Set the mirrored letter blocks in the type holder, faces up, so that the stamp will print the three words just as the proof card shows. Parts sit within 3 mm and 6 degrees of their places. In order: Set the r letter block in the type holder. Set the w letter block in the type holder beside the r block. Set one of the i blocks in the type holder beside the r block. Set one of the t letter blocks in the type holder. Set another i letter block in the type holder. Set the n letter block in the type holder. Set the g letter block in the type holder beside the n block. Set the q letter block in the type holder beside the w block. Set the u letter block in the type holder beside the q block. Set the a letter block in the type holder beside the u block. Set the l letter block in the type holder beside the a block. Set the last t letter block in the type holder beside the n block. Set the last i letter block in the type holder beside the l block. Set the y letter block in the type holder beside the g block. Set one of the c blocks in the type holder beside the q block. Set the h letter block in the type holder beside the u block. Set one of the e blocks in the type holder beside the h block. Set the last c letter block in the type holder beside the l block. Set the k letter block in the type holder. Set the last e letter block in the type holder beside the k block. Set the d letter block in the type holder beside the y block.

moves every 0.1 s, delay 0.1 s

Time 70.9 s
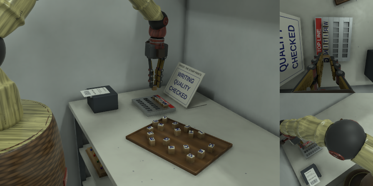C522 R513609557496600497410495456019e461487485

R499509501501501500500
R499504499
hold
hold
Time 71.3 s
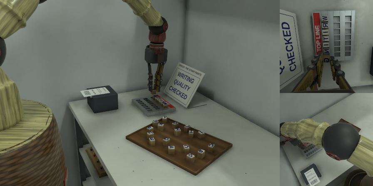C522 R512614559495600498409495459019e462491487

hold
hold
R499500499
R499502499
R499504499
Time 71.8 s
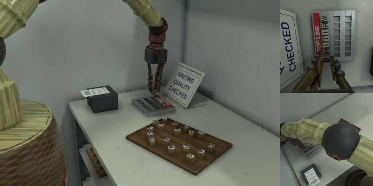C522 R513615559495600498409495459019e462491487

R499504499
R498504499
R499503499
R499503498
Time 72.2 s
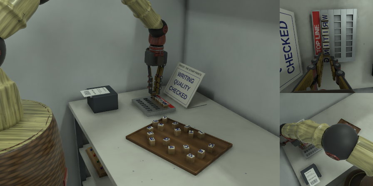C522 R512617559495600498409495459019e462493488

R499503498
R499503498501499499500
R499503499501499497500
R498503499501500496500
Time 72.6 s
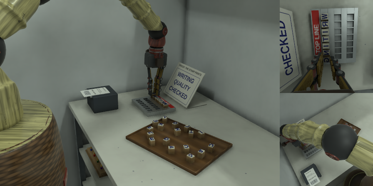C522 R512619559496600498409495458019e462493488

R498501499502500496500
hold
hold
hold
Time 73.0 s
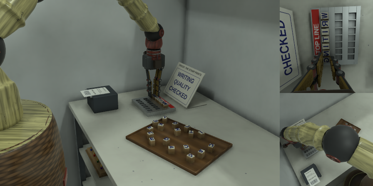C522 R512621558500600500409501458019e461492487

R499499499500500500515
R499499499500500500505
hold
hold
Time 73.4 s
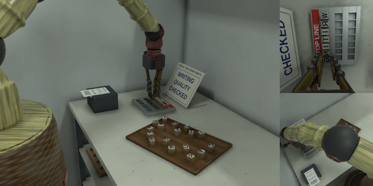C522 R512621559500600500409500458020e461492488

R499493499
R499484498
R500475493500498499495
R502467482500493499500
